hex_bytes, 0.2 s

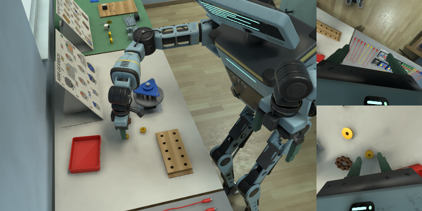R -179 1033 931, 0 100 0, -6 0 -100, 47. L 280 673 560, 0 100 0, 49 0 -87, 110. Base. Camera 1894, -2 69 73, 100 4 0

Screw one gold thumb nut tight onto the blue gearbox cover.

8097F9898800800800A31800800800800800800000800800800
